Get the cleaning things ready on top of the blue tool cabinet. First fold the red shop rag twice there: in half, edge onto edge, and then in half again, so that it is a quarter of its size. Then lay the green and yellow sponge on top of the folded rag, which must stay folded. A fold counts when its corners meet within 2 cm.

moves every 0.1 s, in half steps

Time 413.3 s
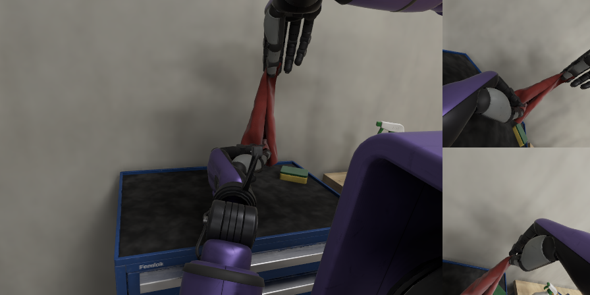C519 R535513461502593537506463593000t526573718i537594721m507589720r478588713l452591691e653475403 L531572439568500573573500432000t526427718i538407721m507411719r478412713l452408691e495658274

hold
hold
hold
hold
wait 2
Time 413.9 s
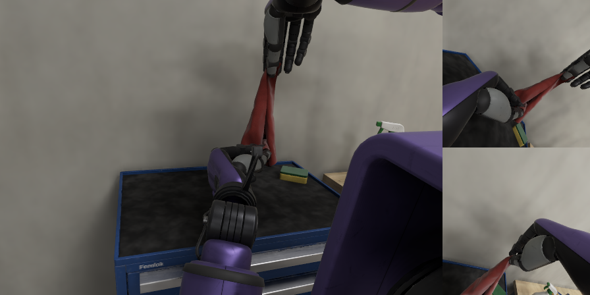C519 R535513461502593537506463593000t526573718i537594721m507589720r478588713l452591691e653475403 L531572439568500573573500432000t526427718i538407721m507411719r478412713l452408691e495658274

hold
hold
hold
hold
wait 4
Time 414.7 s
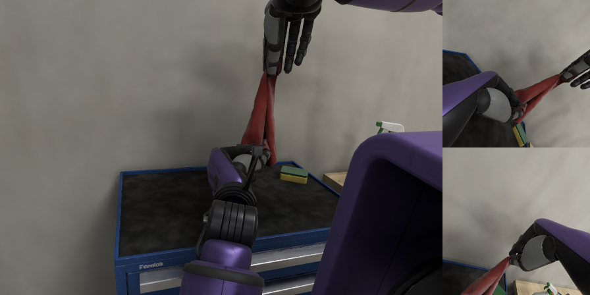C519 R535513461502593537506463593000t526573718i537594721m507589720r478588713l452591691e653475403 L531572439568500573573500432000t526427718i538407721m507411719r478412713l452408691e495658274

hold
Lt503479492i498515494m500502498r500497500l500497500
Lt501497497i499496500m500491500r499488501l499490501
Lt500517500i499486499m500487500r500480500l498481501
Lt501520500i499483500m500479501r501484500l500485500
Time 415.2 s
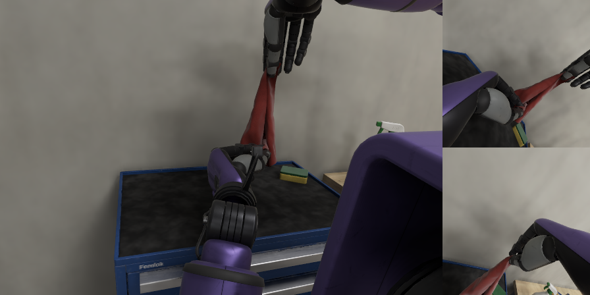C519 R535513461502593537506463593000t526573718i537594721m507589720r478588713l452591691e653475403 L531572439568500573573500432000t526427717i537404721m507406718r478404713l451402692e495658274

Lt500524501i500483500m500484501r501488499l501490499
Lt500511500i500491499r500492500l501491499
Lt500504500
Li500500499l500495500
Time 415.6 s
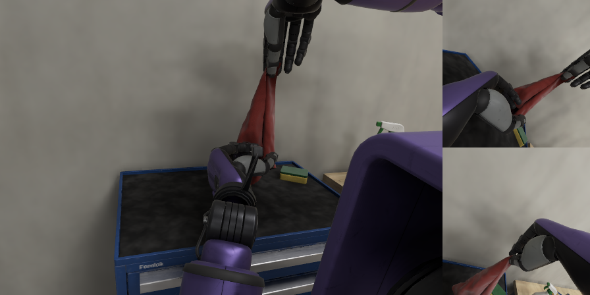C519 R535513461502593537506463593000t526573718i537594721m507589720r478588713l452591691e653475403 L531572439568500573573500432037t526450717i537387720m507387719r479387713l451385691e495658274

hold
hold
hold
hold
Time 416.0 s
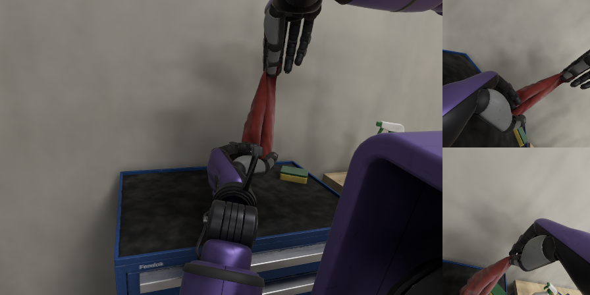C519 R535513461502593537506463593000t526573718i537594721m507589720r478588713l452591691e653475403 L531572439568500573573500432036t526450718i537387719m507387719r478386713l452383691e495658274

R502494495502498499500 L491496493498504501500e459484504
R502486495504496501500 L472494482497510503500
R501478496506492500500 L447490472496514506500e394450479
R500474494506490500500 L431488463495520508500e402448476
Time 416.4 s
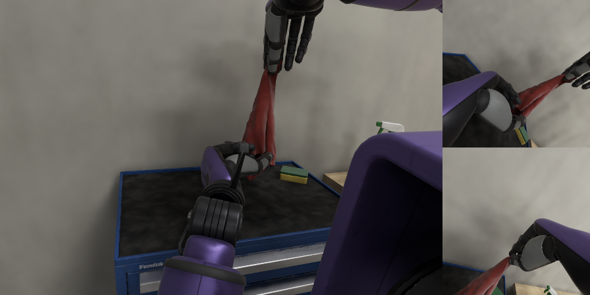C519 R535510461501592540502460592000t526573718i537594721m507589720r478588713l452591691e655474403 L525571436573502569569500427036t526450718i537387719m507387719r478386713l452383691e482653270

R502476495504492501500 L424486460493522511500e417450481
R505478496503494501500 L419484459493522511500e436458494
R503482497503494501500 L421484459493522511500e439456497
R501486496503494501500 L429484462495520510500e432448495
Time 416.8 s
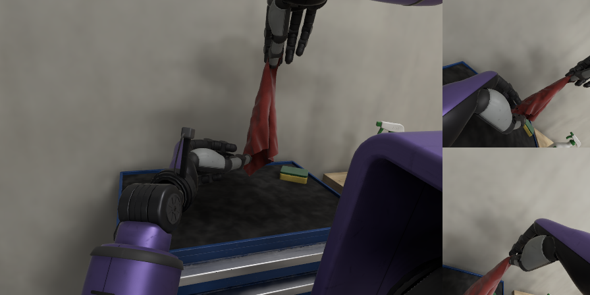C519 R536506461499590543497457590000t526573718i537594721m507589720r478588713l452591691e659471404 L510570427583511555555500416036t526450718i537387719m507387719r478386713l452383691e466643264

R501490496 L437484468496516508500
L450490474496512506500
R501496497500500500500 L463492480498508505500
L481494488499504504500
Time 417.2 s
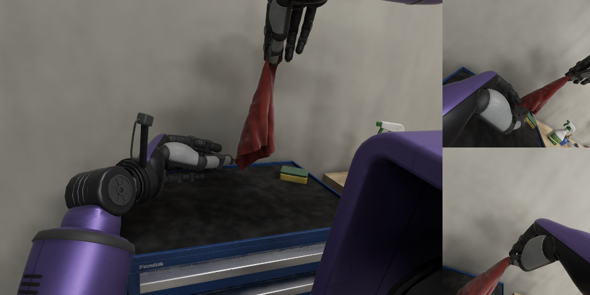C519 R535505461498590544496456590000t526573718i537594721m507589720r478588713l452591691e660471404 L499568421588516545546500411036t526450718i537387719m507387719r478386713l452383691e455634261

hold
R503498497 L501498497500500500500
hold
hold
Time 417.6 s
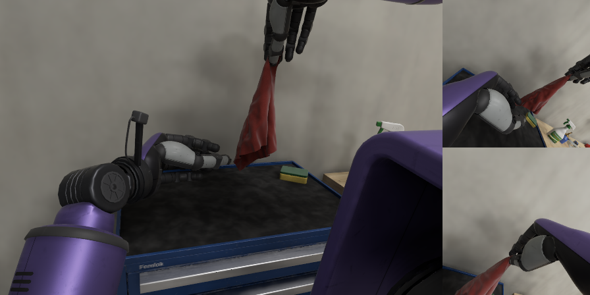C519 R535505461498590544496456590000t526573718i537594721m507589720r478588713l452591691e660471404 L498568421588517544545500411036t526450718i537387719m507387719r478386713l452383691e454633260

L501498497
hold
hold
hold
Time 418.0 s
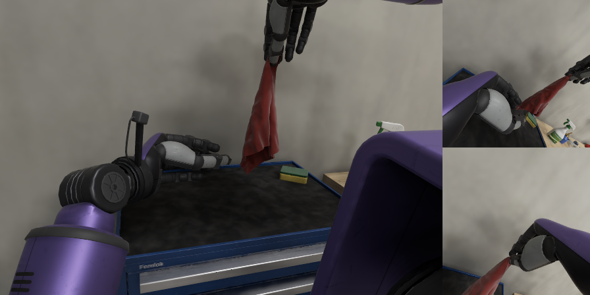C519 R535505461498590544496456590000t526573718i537594721m507589720r478588713l452591691e660471404 L498568421588517544545500411036t526450718i537387719m507387719r478386713l452383691e455633260

hold
hold
hold
hold
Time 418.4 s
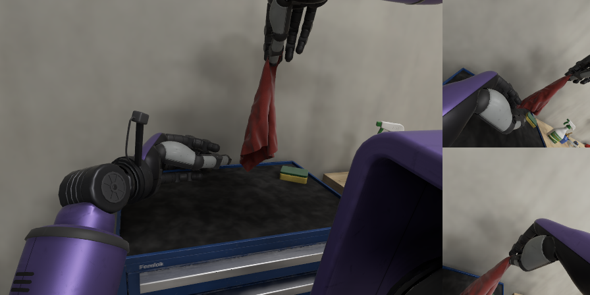C519 R535505461498590544496456590000t526573718i537594721m507589720r478588713l452591691e660471404 L498568421588517544545500411036t526450718i537387719m507387719r478386713l452383691e455633260

hold
hold
hold
hold
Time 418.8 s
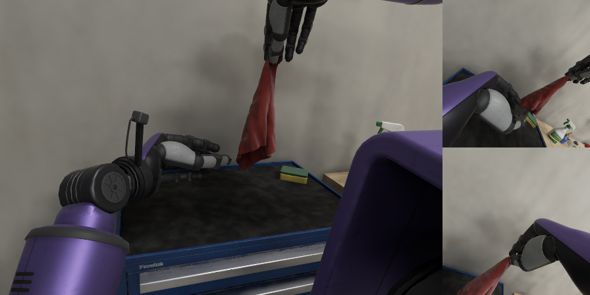C519 R535505461498590544496456590000t526573718i537594721m507589720r478588713l452591691e660471404 L498568421588517544545500411036t526450718i537387719m507387719r478386713l452383691e455633260

hold
hold
hold
hold
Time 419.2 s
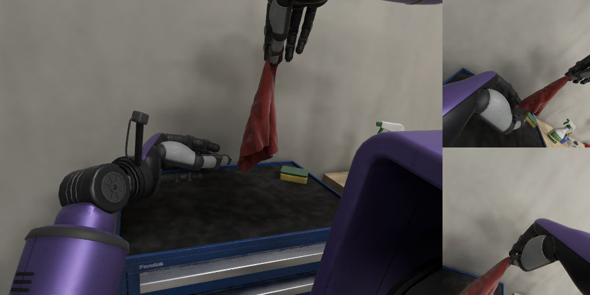C519 R535505461498590544496456590000t526573718i537594721m507589720r478588713l452591691e660471404 L498568421588517544545500411036t526450718i537387719m507387719r478386713l452383691e455633260

hold
hold
hold
hold
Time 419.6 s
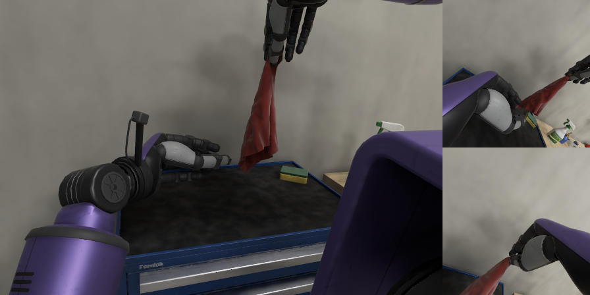C519 R535505461498590544496456590000t526573718i537594721m507589720r478588713l452591691e660471404 L498568421588517544545500411036t526450718i537387719m507387719r478386713l452383691e455633260

hold
hold
hold
hold
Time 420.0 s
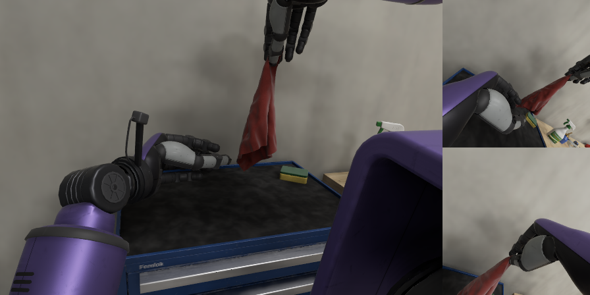C519 R535505461498590544496456590000t526573718i537594721m507589720r478588713l452591691e660471404 L498568421588517544545500411036t526450718i537387719m507387719r478386713l452383691e455633260

hold
hold
hold
hold
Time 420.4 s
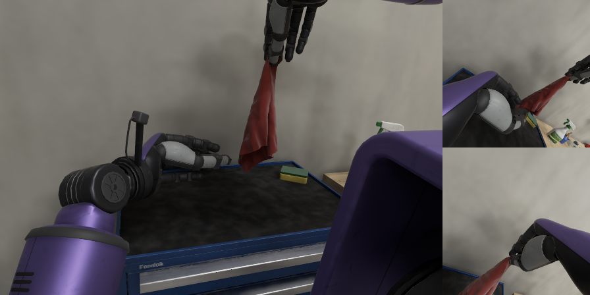C519 R535505461498590544496456590000t526573718i537594721m507589720r478588713l452591691e660471404 L498568421588517544545500411036t526450718i537387719m507387719r478386713l452383691e455633260

hold
hold
hold
hold
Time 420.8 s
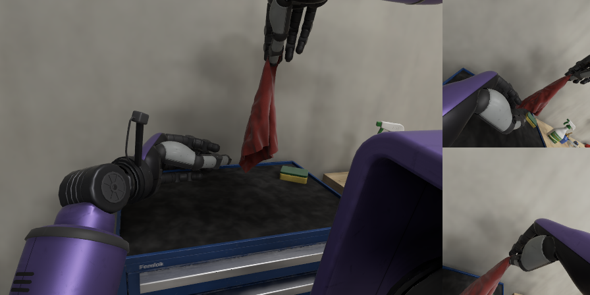C519 R535505461498590544496456590000t526573718i537594721m507589720r478588713l452591691e660471404 L498568421588517544545500411036t526450718i537387719m507387719r478386713l452383691e455633260

hold
hold
R501498497494500500500
R502496499485500499500e489508500
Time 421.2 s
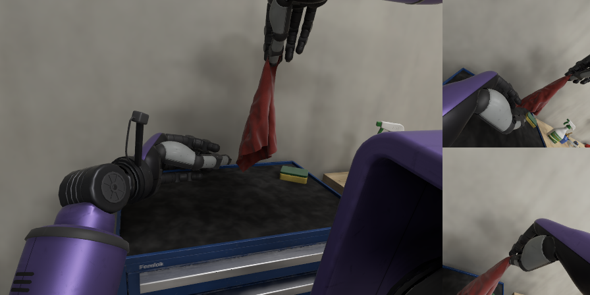C519 R535505461498591542496458590000t526573718i537594721m507589720r478588713l452591691e660471404 L498568421588517544545500411036t526450718i537387719m507387719r478386713l452383691e455633260

R503496501478500499500e486500492
R502494499474500499500
R502494499472498500500
R501496502472498500500e475514496
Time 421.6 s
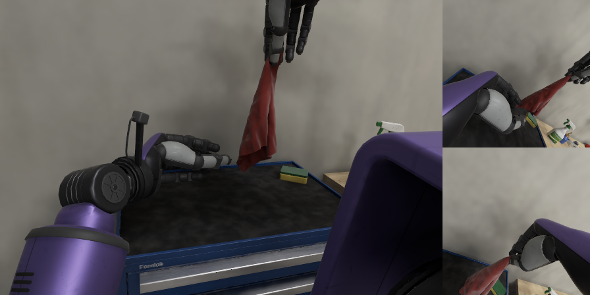C519 R536505460499597524495476597000t526573718i537594721m507589720r478588713l452591691e657470401 L498568421588517545545500411036t526450718i537387719m507387719r478386713l452383691e454633261

R503498503475500501500e473508491
R503494501475500501500
R502494499475500501500
R501500504477500500500
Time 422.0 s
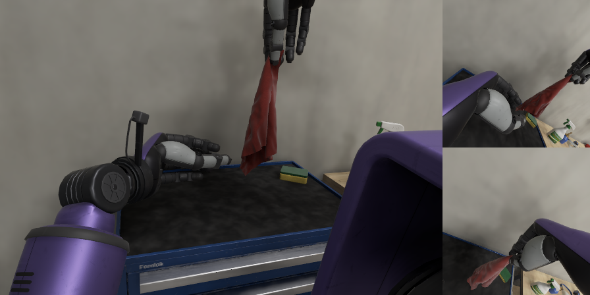C519 R536505460500600501495499600000t526573718i537594721m507589720r478588713l452591691e652471398 L498567420588517544545500411036t526450718i537387719m507387719r478386713l452383691e455633260

R501502502481500501500
R503502497485502501500e455520480
R504500494492502501500
R505496496496500499500
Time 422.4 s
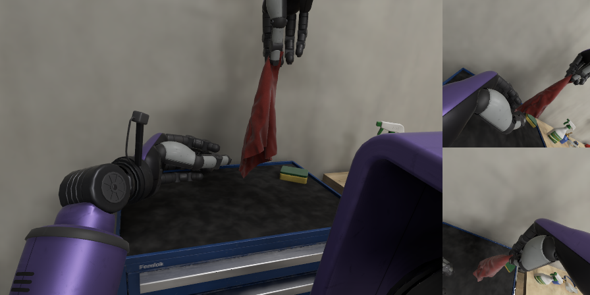C519 R536505459500599487496513599000t526573718i537594721m507589720r478588713l452591691e646472395 L498568421588517544545500411036t526450718i537387719m507387719r478386713l452383691e454633261

hold
hold
hold
R502500495
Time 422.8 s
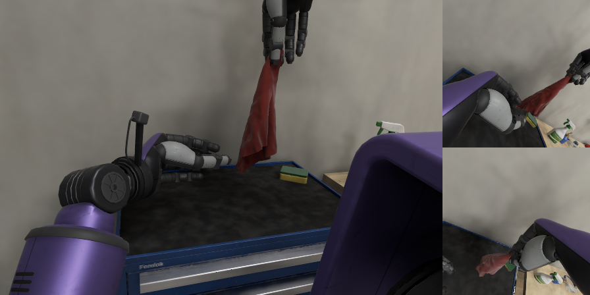C519 R536505460501599486495514599000t526573718i537594721m507589720r478588713l452591691e645472394 L498568421588517544545500411036t526450718i537387719m507387719r478386713l452383691e454633261

hold
hold
hold
R501500496
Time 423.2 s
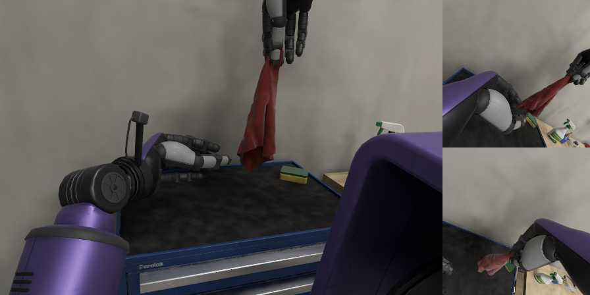C519 R536505460501599486495514599000t526573718i537594721m507589720r478588713l452591691e645472394 L498568421588517544545500411036t526450718i537387719m507387719r478386713l452383691e454633261

hold
hold
hold
R505500496
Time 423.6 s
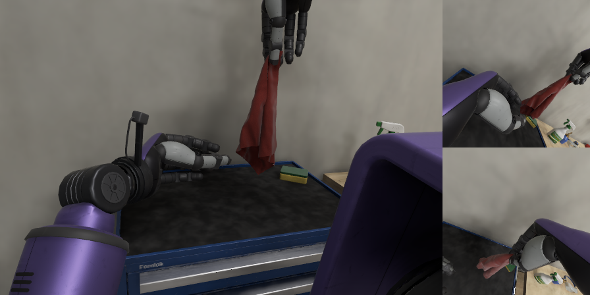C519 R535505460501599486495514599000t526573718i537594721m507589720r478588713l452591691e644472394 L498568421588517544545500411036t526450718i537387719m507387719r478386713l452383691e454633261

hold
hold
hold
hold
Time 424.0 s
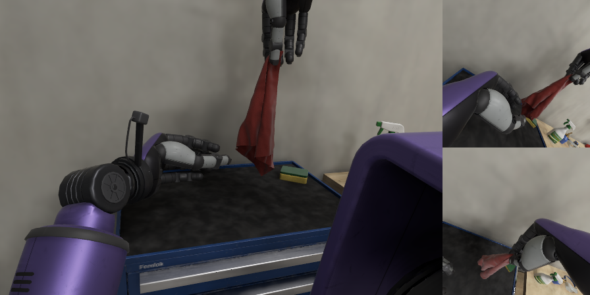C519 R536505460501599486495514599000t526573718i537594721m507589720r478588713l452591691e645472394 L498568421588517544545500411036t526450718i537387719m507387719r478386713l452383691e454633261

hold
hold
hold
hold
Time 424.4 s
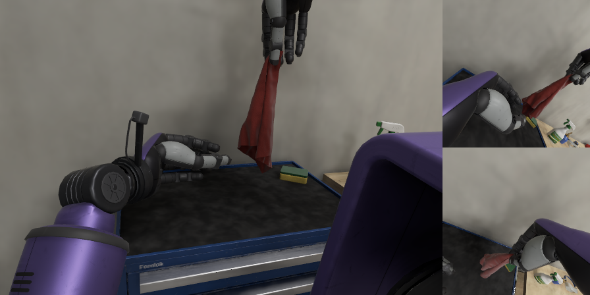C519 R536505460501599486495514599000t526573718i537594721m507589720r478588713l452591691e645472394 L498568421588517544545500411036t526450718i537387719m507387719r478386713l452383691e454633261

hold
hold
hold
hold
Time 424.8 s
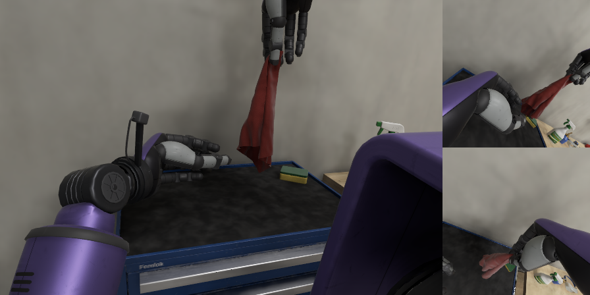C519 R536505460501599486495514599000t526573718i537594721m507589720r478588713l452591691e645472394 L498568421588517544545500411036t526450718i537387719m507387719r478386713l452383691e454633261

hold
hold
hold
hold
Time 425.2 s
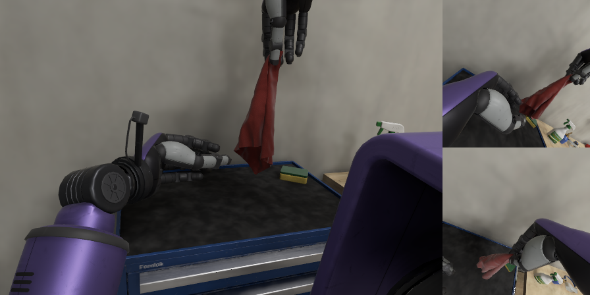C519 R536505460501599486495514599000t526573718i537594721m507589720r478588713l452591691e645472394 L498568421588517544545500411036t526450718i537387719m507387719r478386713l452383691e454633261

hold
hold
hold
hold
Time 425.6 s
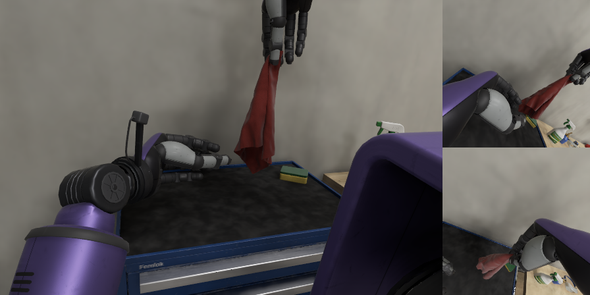C519 R536505460501599486495514599000t526573718i537594721m507589720r478588713l452591691e645472394 L498568421588517544545500411036t526450718i537387719m507387719r478386713l452383691e454633261

hold
hold
hold
hold
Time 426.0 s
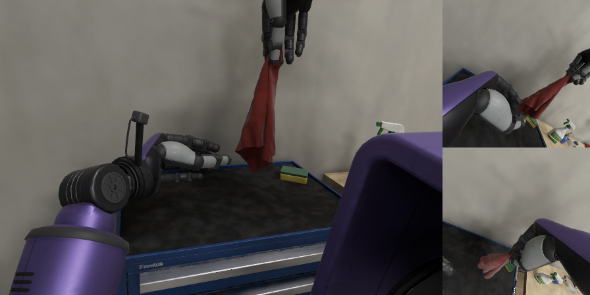C519 R536505460501599486495514599000t526573718i537594721m507589720r478588713l452591691e645472394 L498568421588517544545500411036t526450718i537387719m507387719r478386713l452383691e454633261

hold
hold
hold
hold
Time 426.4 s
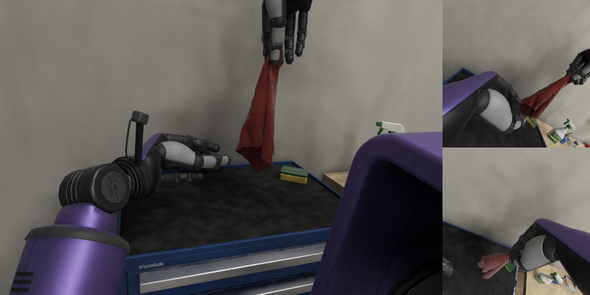C519 R536505460501599486495514599000t526573718i537594721m507589720r478588713l452591691e645472394 L498568421588517544545500411036t526450718i537387719m507387719r478386713l452383691e454633261

hold
hold
hold
hold
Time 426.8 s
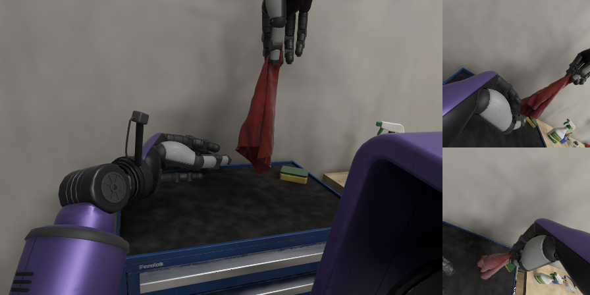C519 R536505460501599486495514599000t526573718i537594721m507589720r478588713l452591691e645472394 L498568421588517544545500411036t526450718i537387719m507387719r478386713l452383691e454633261

hold
hold
hold
hold
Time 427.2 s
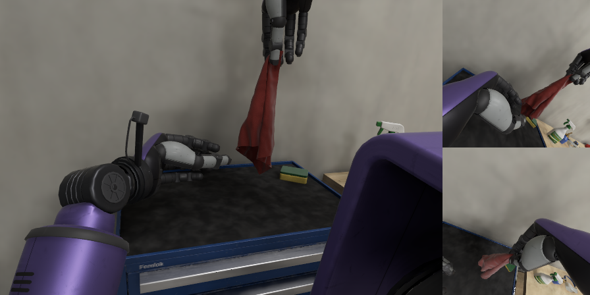C519 R536505460501599486495514599000t526573718i537594721m507589720r478588713l452591691e645472394 L498568421588517544545500411036t526450718i537387719m507387719r478386713l452383691e454633261

hold
hold
hold
hold
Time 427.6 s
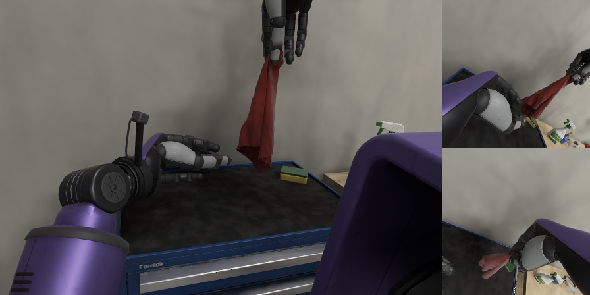C519 R536505460501599486495514599000t526573718i537594721m507589720r478588713l452591691e645472394 L498568421588517544545500411036t526450718i537387719m507387719r478386713l452383691e454633261

hold
hold
hold
hold
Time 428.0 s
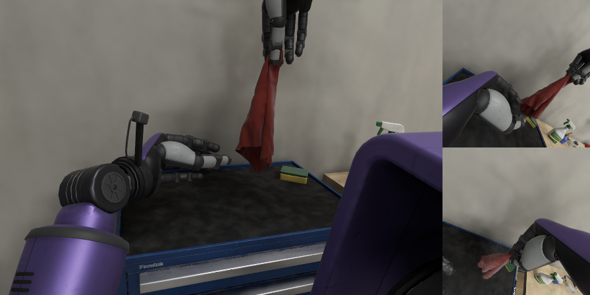C519 R536505460501599486495514599000t526573718i537594721m507589720r478588713l452591691e645472394 L498568421588517544545500411036t526450718i537387719m507387719r478386713l452383691e454633261

hold
hold
hold
hold
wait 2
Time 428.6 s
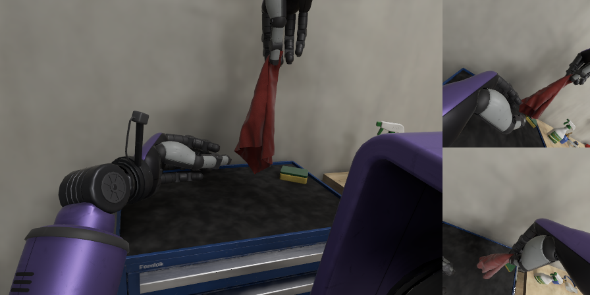C519 R536505460501599486495514599000t526573718i537594721m507589720r478588713l452591691e645472394 L498568421588517544545500411036t526450718i537387719m507387719r478386713l452383691e454633261

hold
hold
hold
hold
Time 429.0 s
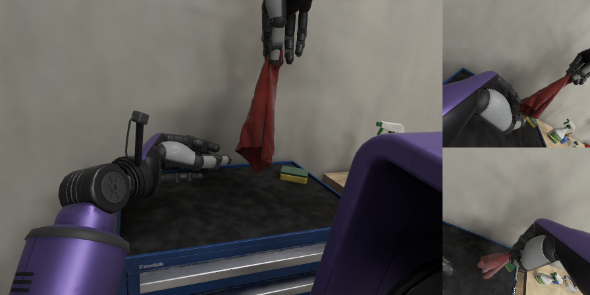C519 R536505460501599486495514599000t526573718i537594721m507589720r478588713l452591691e645472394 L498568421588517544545500411036t526450718i537387719m507387719r478386713l452383691e454633261

hold
hold
hold
hold
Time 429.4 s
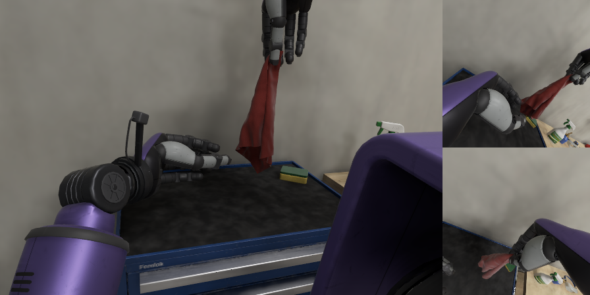C519 R536505460501599486495514599000t526573718i537594721m507589720r478588713l452591691e645472394 L498568421588517544545500411036t526450718i537387719m507387719r478386713l452383691e454633261

hold
hold
hold
hold
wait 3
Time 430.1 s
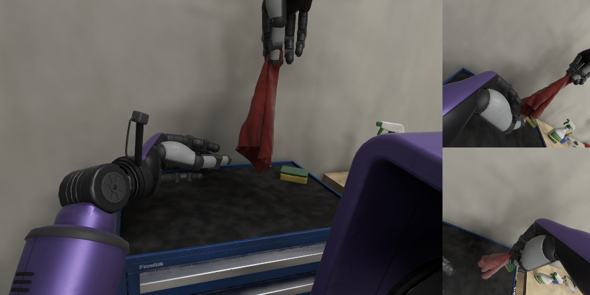C519 R536505460501599486495514599000t526573718i537594721m507589720r478588713l452591691e645472394 L498568421588517544545500411036t526450718i537387719m507387719r478386713l452383691e454633261

hold
hold
L501500504503490501500
L502502510504480501500
